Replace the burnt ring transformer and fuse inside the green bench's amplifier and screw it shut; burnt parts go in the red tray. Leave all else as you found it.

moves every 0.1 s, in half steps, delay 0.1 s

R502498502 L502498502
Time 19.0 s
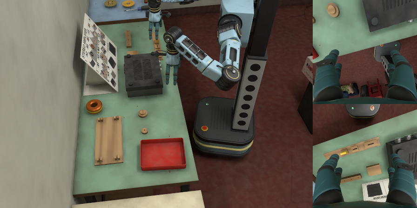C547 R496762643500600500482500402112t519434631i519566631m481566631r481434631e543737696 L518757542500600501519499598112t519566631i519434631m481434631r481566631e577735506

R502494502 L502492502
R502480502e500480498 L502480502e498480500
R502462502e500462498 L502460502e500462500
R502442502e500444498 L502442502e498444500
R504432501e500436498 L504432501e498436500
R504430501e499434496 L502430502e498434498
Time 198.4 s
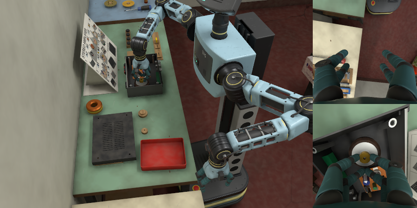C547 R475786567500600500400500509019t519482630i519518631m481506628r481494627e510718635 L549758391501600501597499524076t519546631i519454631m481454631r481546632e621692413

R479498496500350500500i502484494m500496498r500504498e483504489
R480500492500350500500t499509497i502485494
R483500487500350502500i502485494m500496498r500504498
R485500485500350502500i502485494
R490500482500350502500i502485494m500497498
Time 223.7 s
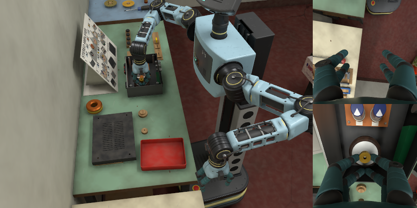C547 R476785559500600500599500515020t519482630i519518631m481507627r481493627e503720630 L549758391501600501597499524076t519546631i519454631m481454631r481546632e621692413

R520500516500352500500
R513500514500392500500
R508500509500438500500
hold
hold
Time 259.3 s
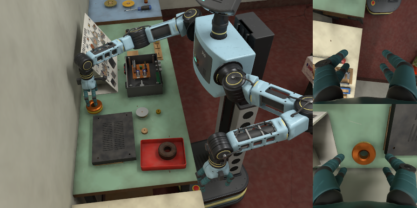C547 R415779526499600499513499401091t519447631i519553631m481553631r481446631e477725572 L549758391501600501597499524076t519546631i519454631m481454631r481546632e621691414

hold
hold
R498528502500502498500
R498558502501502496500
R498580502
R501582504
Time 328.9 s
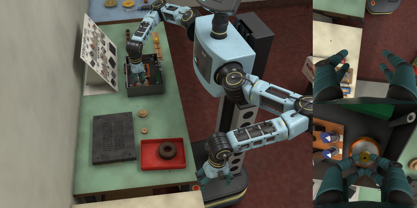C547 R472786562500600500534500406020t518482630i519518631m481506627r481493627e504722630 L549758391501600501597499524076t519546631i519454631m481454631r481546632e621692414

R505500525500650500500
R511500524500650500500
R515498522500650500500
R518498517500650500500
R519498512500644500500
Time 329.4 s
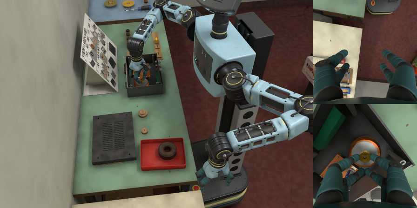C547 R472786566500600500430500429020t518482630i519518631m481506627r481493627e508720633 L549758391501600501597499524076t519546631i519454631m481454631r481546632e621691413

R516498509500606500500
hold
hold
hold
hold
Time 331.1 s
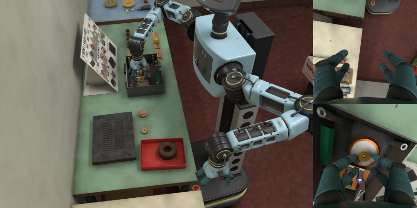C547 R473785567500600500411500454034t519475631i519525631m481523631r481477631e509719634 L549758391501600501597499524076t519546631i519454631m481454631r481546632e621691413

Rm500502500
R502500500t500505500i500493499m500494500r500505500
R502502500t500504499i500494498m500495499r500504499
Rt500514495i500477491m500477492r500522492
R502504502t500504500i500496500m500496500r500504500
R502504502t500497502i500504502m500498502r500501502
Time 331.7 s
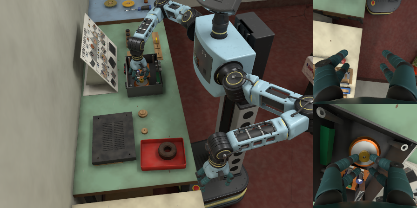C547 R473785567500600500411500454022t519480630i519518629m481517630r481482629e509719634 L549758391501600501597499524076t519546631i519454631m481454631r481546632e621691413

R502502502500502500500t500498501i500502501m500504503r500496503
R502502502t500513495i500479491m500482492r500518492
Rt500529486i500459475m500463475r500538475
R502500502498502500500t500534480i500453464m500458464r500543464
R502498502498504500500m500465469r500535470
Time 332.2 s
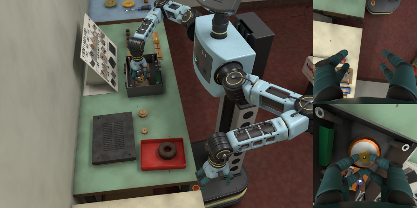C547 R473786567500600501411500454019t519482630i519516630m481505627r481494627e509720634 L549758391501600501597499524076t519546631i519454631m481454631r481546632e621691413

R504498501500508500500
R504498501500512500500
R504498501500516500500i500454464
R506500501500520500500
R507500503500522500500
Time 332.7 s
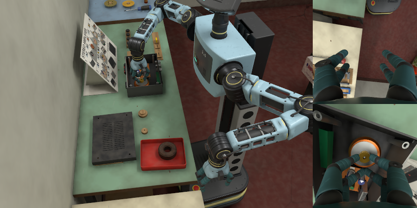C547 R473786567500600500408500461017t519482629i519516630m481505627r481495626e509719634 L549758391501600501597499524076t519546631i519454631m481454631r481546632e621691413

R507500503500524500500
R506500501500526500500
R506500501500526500500
R506500501500526500500
R506500501500520500500
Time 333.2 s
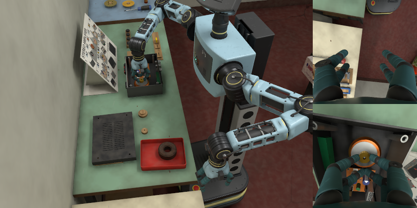C547 R474786567500600500403500476017t518483629i519516630m481505627r481495626e509719634 L549758392501600501597499524076t519546631i519454631m481454631r481546632e621691413

R506500501500516500500
hold
hold
hold
hold
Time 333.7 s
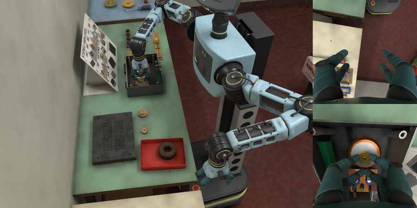C547 R474786567500600500401500485017t518483629i519516630m481505627r481495626e510719635 L549758392501600501597499524076t519546631i519454631m481454631r481546632e621691413

R504498501500504500500
R504498501500508500500
R506498501500516500500
R506500501500520500500
R506500501500526500500
R508498500500528498500t501531482i500454463
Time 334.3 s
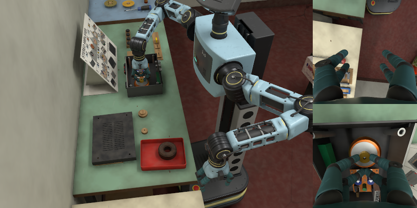C547 R475786567499600500400499491017t518483629i519516630m481505627r481495626e510719635 L549758391501600501597499524076t519546631i519454631m481454631r481546632e621691413

R506498501500522498500
hold
R504498501500506500500
hold
hold
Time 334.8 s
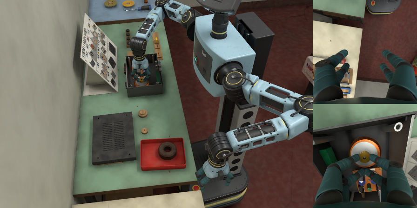C547 R475786567500600500400500503017t519483629i519516630m481505627r481495626e510719635 L549758392501600501597499524076t519546631i519454631m481454631r481546632e621691413

hold
R504498499500504500500
R504500499500508500500
R504500501500516500500
R506498501500522500500
R506498501500526500500
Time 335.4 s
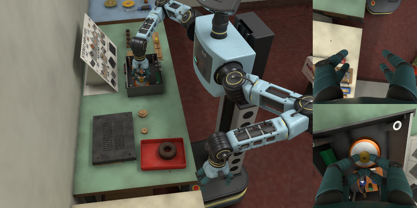C547 R475786567500600500400500508017t519483629i519516630m481505627r481495626e510719635 L549758392501600501597499524076t519546631i519454631m481454631r481546632e621691414

R506498501500528500500
R506498501500522500500
hold
hold
hold
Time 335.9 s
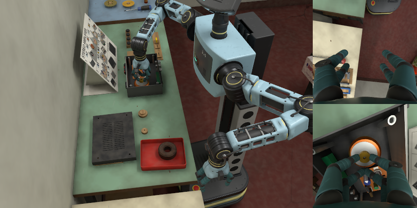C547 R476786567499600500402499522017t519483629i519516630m481505627r481495626e511719635 L549758391501600501597499524076t519546631i519454631m481454631r481546632e621691413

hold
Rt500524488i499462474m500472478r500528479
R502498500t500509497i500485494m500489494r500511494
Rt500499500i500501500m500501500r500499500
Rt500497500i500503500m500503500r500497500
Rt500496500i500504500m500504500r500496500
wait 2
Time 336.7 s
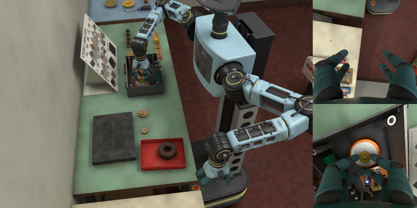C547 R476786567500600500403499523024t518480629i519520630m481508627r481492627e510719635 L549758391501600501597499524076t519546631i519454631m481454631r481546632e621691413

Rt500500501m500509502r500491502
Rt500499501i500502500m500512503r500489503
R502500502m500512503r500488503
R501494504500496500500t500498501i500502501
R500466512500480500500m500505502r500495502
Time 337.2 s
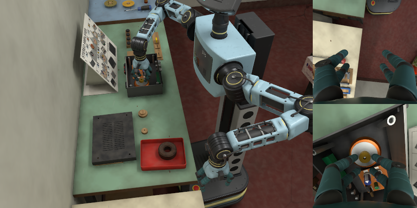C547 R476786567500600500403500523029t518477630i519523630m481520630r481480630e511719635 L549758391501600501597499524076t519546631i519454631m481454631r481546632e621691413

R497436523500458500500m500503501r500497501
R493434534500420500500
R488454543500386500500
R487478548500362498500r500499500
R486492550500350498500
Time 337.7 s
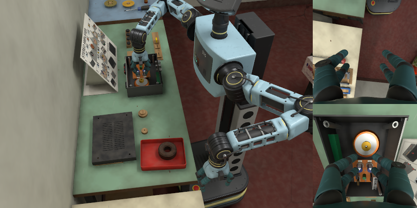C547 R475777572499600500402499478032t518476631i519524631m481523631r481477631e514713638 L549758391501600501597499524076t519546631i519454631m481454631r481546632e621691413

R487498548500346500500
R491500547500344500500
R494500542500344500500
R500500541502344500500
R504500538500344502500e524478509
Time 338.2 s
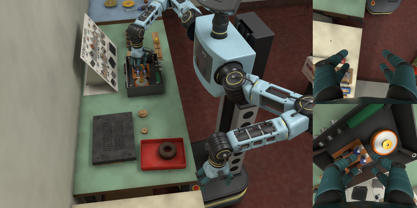C547 R473776581500600499460499408032t518476631i519524631m481524631r481476631e519706640 L549758391501600501597499524076t519546631i519454631m481454631r481546632e621691413

R510500539500344502500
R514498538500344500500
R521498541502344500500
R523498544502344500500
R528500547500346500500
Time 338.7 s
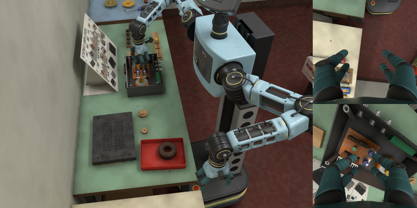C547 R475776590500600500569500428032t518476631i519524631m481524631r481476631e525701642 L549758392501600501597499524076t519546631i519454631m481454631r481546632e621692413

R528506547500356500500
R525514544500372500500
R519526533500410500500
R511534522500448500500
R506528511
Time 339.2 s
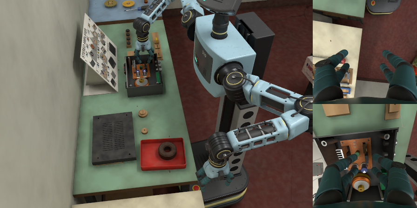C547 R479779599500600500600500506032t518476631i519524631m481524631r481476631e532693642 L549758392501600501597499524076t519546631i519454631m481454631r481546632e621692413

hold
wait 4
R500500500
hold
R500500498
hold
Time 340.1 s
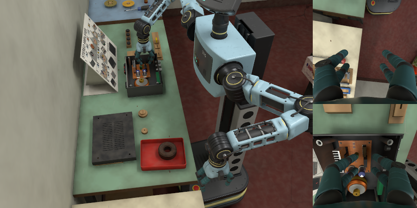C547 R479782600500600500599500511032t518476631i519524631m481524631r481476631e532693642 L549758392501600501597499524076t519546631i519454631m481454631r481546632e621692413

hold
hold
Re502508502
Re507514505
R500500502e511522506
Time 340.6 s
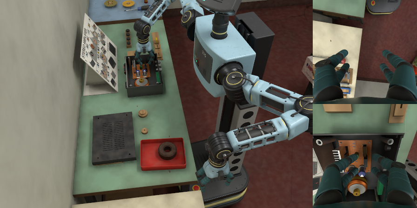C547 R479782599500600500599500511032t518476631i519524631m481524631r481476631e532693642 L549758392501600501597499524076t519546631i519454631m481454631r481546632e621692413

Re511526506
Rt500502500i500497500m500498500r500502500e511526506
R500504502485502499500t500505500i500495500m500495500r500505500
R499510504465502497500i500495500
R500514508448504494500t500502499i500497499m500498499r500502499
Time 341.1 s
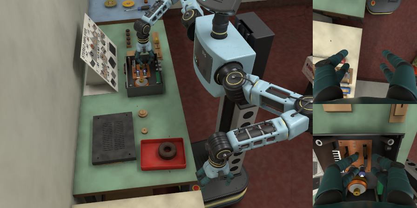C547 R479782599501600497599499511026t518479631i519521631m481521631r481479631e534697643 L549758391501600501597499524076t519546631i519454631m481454631r481546632e621692413

R498514513438504496500t500509497i500485495m500486495r500514495e537500503
R496516519445506499500t500502499i500497499m500497499r500503499e542526506
R495520515455506499500t500507498i500489496m500489497r500511497e542564508
R497524507471504500500t500496502i500506503m500506503r500495503e533576503 Le500504500
R500524500i500506502e520566500
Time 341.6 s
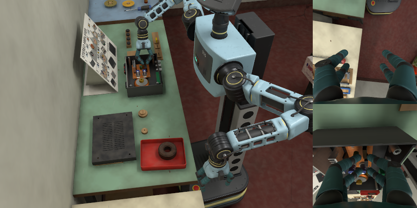C547 R479786601503592462600500508009t518486629i519511628m481512628r481488628e541700644 L549758392501600501597499524076t519546631i519454631m481454631r481546632e621691413

R500518498
hold
Rm500501500
Rr500499500
R502500500
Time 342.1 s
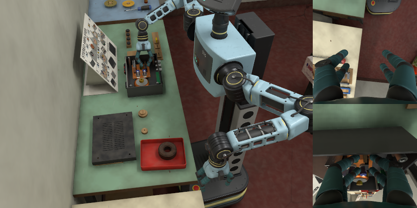C547 R479789601503591458600500508021t518481631i519518631m481518631r481482631e544708645 L549758392501600501597499524076t519546631i519454631m481454631r481546632e621692413

hold
Rt500502500i500498500m500497500r500503500
Rt500505500i500496500m500495500r500506500
R500500500m500495500
Rt500505500i500496500m500495500r500506500
Rt500505500i500496500m500495500r500506500
Rt500505500i500496500m500495500r500506500
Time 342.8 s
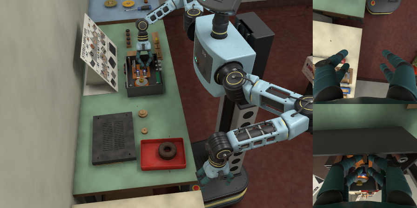C547 R479789601503591458600500508011t518487631i519514631m481513631r481488631e544708645 L549758392501600501597499524076t519546631i519454631m481454631r481546632e621692413

Rt500505500i500496500m500495500r500506500
Rt501500500i500501500m500495500r500505500
Rt501502499i500498499m500498499r500503499
Rt500514493i500480490m500481490r500519489
Rt500525486i500465478m500467477r500532476
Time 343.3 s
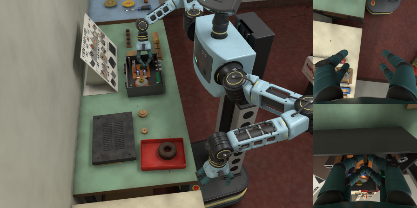C547 R479789601503591458600500508007t519490631i519512631m481509631r481494631e544708645 L549758392501600501597499524076t519546631i519454631m481454631r481546632e621692413

Rt500529481i500459469m500460467r500538467
hold
Rr500535469
R500498500500500500500
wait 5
R500498502
hold
hold
R500498500504500501500
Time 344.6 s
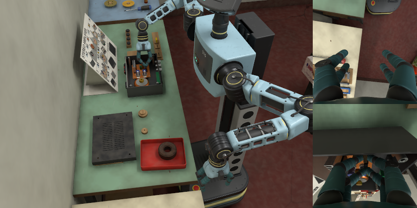C547 R479789601503591458600500508002t519492630i519510630m481507631r481498629e544708645 L549758392501600501597499524076t519546631i519454631m481454631r481546632e621692413

R500498500508500500500
R500496500513500502500
R500496498516500501500
R500496498519500502500
R502494498521500502500
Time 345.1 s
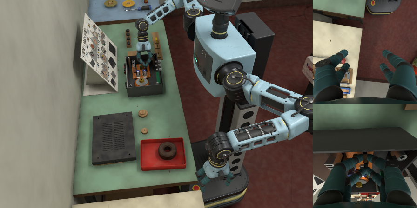C547 R479789601503593464600500508002t519492630i519510630m481507631r481498629e543708645 L549758392501600501597499524076t519546631i519454631m481454631r481546632e621692413

R502494498521500502500
R502494498523500501500
R500494498523500501500
R500494498521502502500
R502492498515500501500
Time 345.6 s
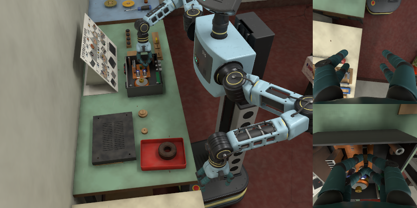C547 R479788600502597478600500508002t519492630i519510630m481507630r481498629e542707645 L549758392501600501597499524076t519546631i519454631m481454631r481546632e621692413

R502490498
R500482498
R500476500502500500500
R500470500i501460468
R502468498i501460468
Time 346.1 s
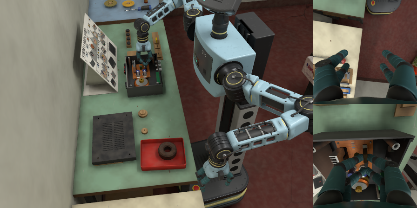C547 R479785600501598483600500508002t519492630i519510630m481507630r481498629e541706645 L549758392501600501597499524076t519546631i519454631m481454631r481546632e621692413

R502474498i501460468
Ri501460468
Ri501460468
Ri501460468
Ri501460468
Ri501460468
Ri501460468
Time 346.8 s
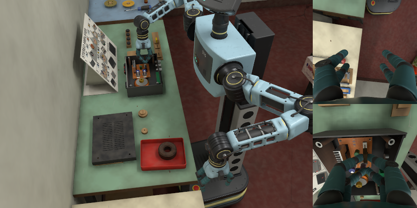C547 R479781600502599483600500508002t519492630i519510630m481507630r481498629e542706645 L549758392501600501597499524076t519546631i519454631m481454631r481546632e621692413

Ri501460468
Ri502460468
R502502500i502460468
Ri502460468
Rt499527483i502460468
Ri502460468
Ri502460468
Ri502460468
Ri502460468
